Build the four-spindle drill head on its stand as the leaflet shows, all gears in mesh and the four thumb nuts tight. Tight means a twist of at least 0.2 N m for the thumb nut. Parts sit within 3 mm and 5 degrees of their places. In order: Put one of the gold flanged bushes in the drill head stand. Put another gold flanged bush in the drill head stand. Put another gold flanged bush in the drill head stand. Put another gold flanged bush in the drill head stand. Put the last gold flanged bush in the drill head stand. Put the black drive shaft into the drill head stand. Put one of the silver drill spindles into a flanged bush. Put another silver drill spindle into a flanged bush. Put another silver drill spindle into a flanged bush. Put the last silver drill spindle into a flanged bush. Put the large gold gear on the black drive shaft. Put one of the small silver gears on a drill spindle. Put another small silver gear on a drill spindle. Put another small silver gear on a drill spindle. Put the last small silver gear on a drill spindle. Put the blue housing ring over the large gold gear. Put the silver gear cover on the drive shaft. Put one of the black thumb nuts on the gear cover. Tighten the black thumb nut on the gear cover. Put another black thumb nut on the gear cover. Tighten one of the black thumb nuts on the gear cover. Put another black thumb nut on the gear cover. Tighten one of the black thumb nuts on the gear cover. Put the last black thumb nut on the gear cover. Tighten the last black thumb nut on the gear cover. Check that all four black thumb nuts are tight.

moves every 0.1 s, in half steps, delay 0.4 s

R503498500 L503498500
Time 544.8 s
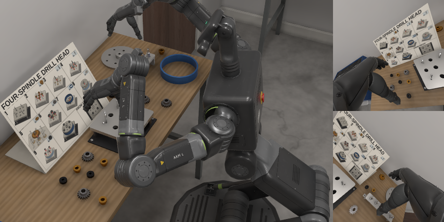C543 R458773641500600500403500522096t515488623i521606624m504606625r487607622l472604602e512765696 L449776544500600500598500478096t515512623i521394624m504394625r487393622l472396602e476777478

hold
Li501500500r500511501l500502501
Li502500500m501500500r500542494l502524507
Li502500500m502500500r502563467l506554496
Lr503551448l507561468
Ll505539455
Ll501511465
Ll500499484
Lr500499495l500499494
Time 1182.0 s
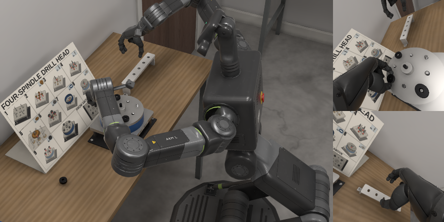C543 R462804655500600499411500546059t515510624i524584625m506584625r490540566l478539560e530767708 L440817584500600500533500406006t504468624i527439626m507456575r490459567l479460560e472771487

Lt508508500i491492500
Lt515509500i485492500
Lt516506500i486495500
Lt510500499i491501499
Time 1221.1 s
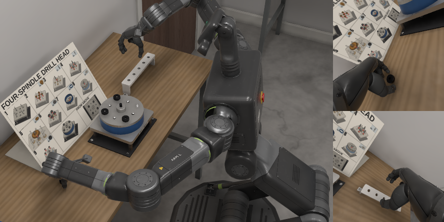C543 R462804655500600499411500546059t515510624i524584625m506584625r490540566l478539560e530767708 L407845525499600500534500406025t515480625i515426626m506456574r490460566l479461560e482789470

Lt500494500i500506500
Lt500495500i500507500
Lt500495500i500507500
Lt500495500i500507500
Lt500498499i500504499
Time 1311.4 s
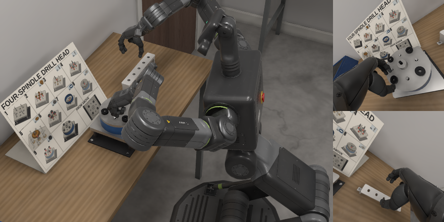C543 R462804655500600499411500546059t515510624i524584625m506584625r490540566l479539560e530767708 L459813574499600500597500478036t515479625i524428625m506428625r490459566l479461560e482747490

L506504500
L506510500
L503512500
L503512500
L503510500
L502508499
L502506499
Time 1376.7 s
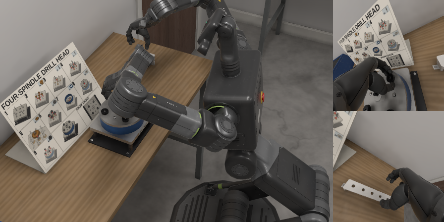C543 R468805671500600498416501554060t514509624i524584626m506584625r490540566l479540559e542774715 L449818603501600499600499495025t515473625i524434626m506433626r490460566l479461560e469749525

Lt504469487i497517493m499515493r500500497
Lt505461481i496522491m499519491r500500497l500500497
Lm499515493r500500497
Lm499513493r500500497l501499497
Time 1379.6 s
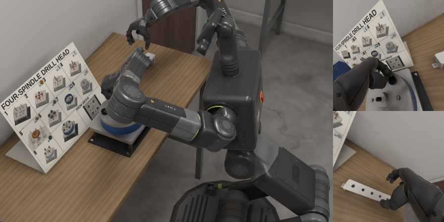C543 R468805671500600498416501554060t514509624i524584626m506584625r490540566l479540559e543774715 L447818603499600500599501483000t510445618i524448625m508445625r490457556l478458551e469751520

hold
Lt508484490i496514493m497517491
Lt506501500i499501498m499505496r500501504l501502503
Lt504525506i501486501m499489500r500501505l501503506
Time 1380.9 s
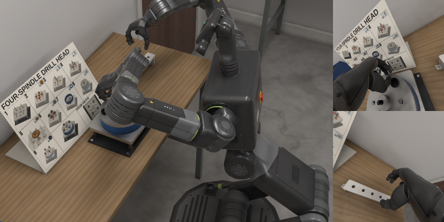C543 R468805671500600498416501554060t514509624i524584626m506584625r490540566l479540559e542774715 L444817602498600500599502484011t515454617i523428626m507428625r490460566l479461559e468751520

Lt499492501
Lt502489500
Lt501487500
Lt499489500
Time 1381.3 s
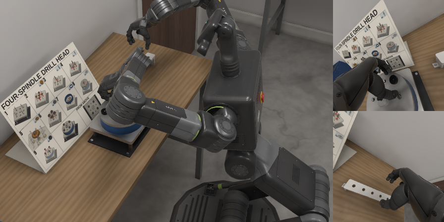C543 R469804671500600498416501554060t514509624i524584626m506584625r490540566l479540559e543774715 L447817602498600500599502483055t517497624i523427626m507428625r490460566l479461560e469750520

Lt498492500
hold
hold
hold
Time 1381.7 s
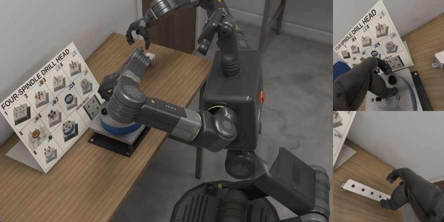C543 R468805671500600498416501554060t514509624i524584626m506584625r490540566l479540559e542774715 L447818602499600499599501483045t518487625i523427626m507428625r490460566l479461560e468751520

Lt499498500
Lt499497499
hold
Lt499497499
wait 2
Lt500497500
hold
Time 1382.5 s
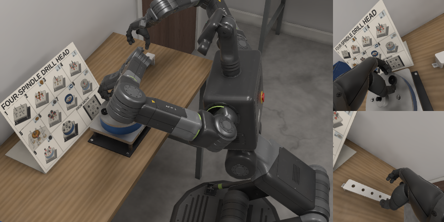C543 R468805671500600498416501554060t514509624i524584626m506584625r490540566l479540559e542774715 L447818602499600500599501483038t515480624i523427626m507428625r490460566l479461560e468751520

Lt500496500
hold
L504498499
L515500503502502499500
L524502506500504497500
L522502504t500499500
L515500503t500502500
L510500502
L506500500
L504500499
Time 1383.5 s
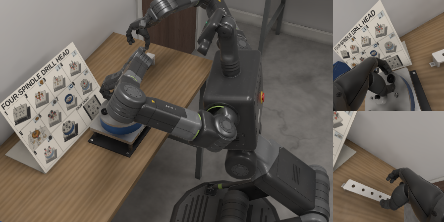C543 R468805671500600498416501554060t514509624i524584626m506584625r490540566l479540559e542774715 L449818603500600500598500482035t515477624i523427626m507428625r490460566l479461560e468751521

hold
hold
hold
hold
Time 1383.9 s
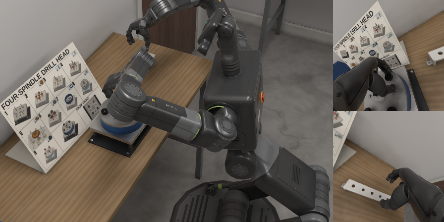C543 R468805671500600498416501554060t514509624i524584626m506584625r490540566l478540559e542774715 L451818604500600500598500482037t514478624i523427625m507427625r490460566l478461560e468750522

hold
hold
hold
hold
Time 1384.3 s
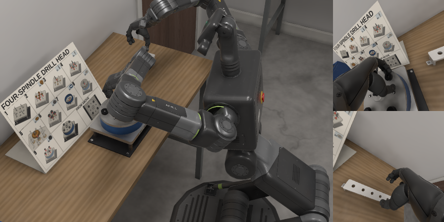C543 R468805671500600498416501554060t514509624i524584626m506584625r490540566l478540559e542774715 L451818604500600500598500482037t514479624i523427625m507426625r490460566l478461560e468750522

hold
L497498497
L495498497
L492498497
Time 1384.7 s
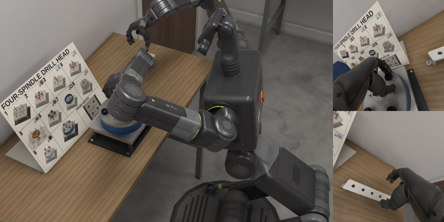C543 R468805671500600498416501554060t514509624i524584626m506584625r490540566l478540559e542774715 L451818604500600500598500482037t514479624i523427625m507426625r490460566l478461560e468750522

L490496495
hold
hold
L502498499
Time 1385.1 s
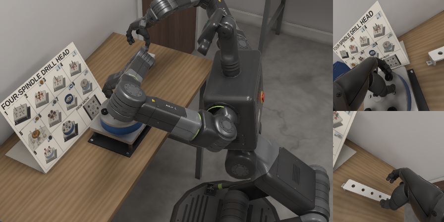C543 R468805671500600498416501554060t514509624i524584626m506584625r490540566l478540559e542774715 L451818604500600500598500482037t514479624i523427625m507427625r490460566l478461560e468751522

hold
hold
hold
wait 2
L504498499
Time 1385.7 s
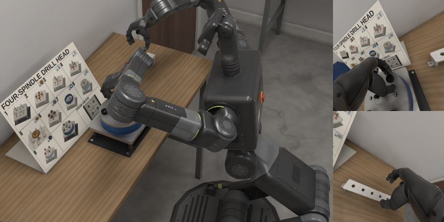C543 R468805671500600498416501554060t514509624i524584626m506584625r490540566l479540559e542774715 L449818604500600500598500482037t514479624i523427625m507427625r490460566l479461560e468751521

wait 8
L499496496
L498496494
hold
L500498497
hold
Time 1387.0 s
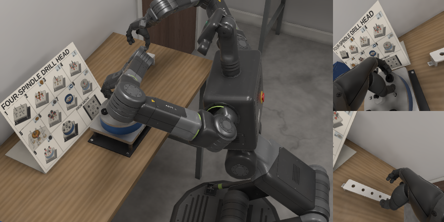C543 R468805671500600498416501554060t514509624i524584626m506584625r490540566l479540559e542774715 L450818604500600500598500482037t514479624i523427625m507427625r490460566l479461560e468751522

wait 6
Lt501498500i500502500m500502500
Lt501495500i500505500m500504500
Li500505500m500504500
Lt500496500i500505500m500504500
Lt500496500i500505500m500504500
Lt500496500i500505500m500504500
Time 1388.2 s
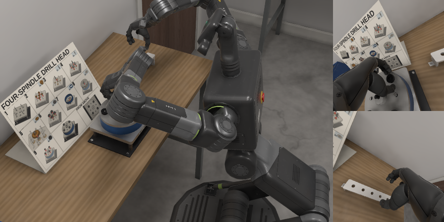C543 R468805671500600498416501554060t514509624i524584626m506584625r490540566l479540559e542774715 L449818603500600500598500482036t515479624i523427625m507428625r490460566l479461560e468751521

Lt500501500i500506500m500504500
Lt500501500i500501500m500504501
Lm500504500
Lt500495499i500505499m500501499
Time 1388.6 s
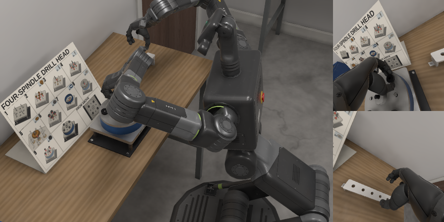C543 R468805671500600498416501554060t514509624i524584626m506584625r490540566l479540559e542774715 L449817603500600500598500482025t515474624i523434626m507433625r490460566l479461560e468751521

Lt501482496i499511497m499506497r500500498l500500498
Lt502474492i498515495m499511495r500500497
Lt502476492r500500497l501500497
Lt503476492i497515495m499512495r500500497
Lr500500497l501499497
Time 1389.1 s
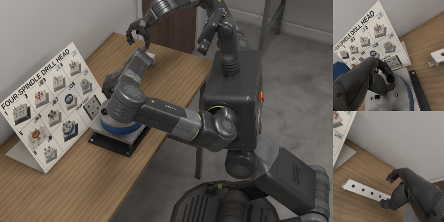C543 R468805671500600498416501554060t514509624i524584626m506584625r490540566l479540559e542774715 L449817604500600500598500482022t515473624i524437626m507437625r490460566l479461560e468751521

Lr500500497
Lr500500497l500500498
Lr500499497l500500498
hold
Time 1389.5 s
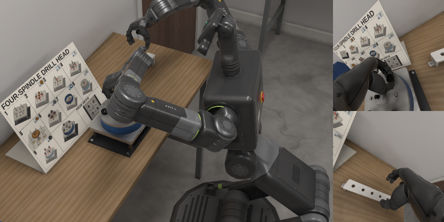C543 R468805671500600498416501554060t514509624i524584626m506584625r490540566l479540559e542774715 L449818604500600500598500482019t514471624i524438626m506438625r490460562l479461557e468751521

Lm500510496r500499498l500499498
hold
hold
L500498497500508500500r500499499l500499499
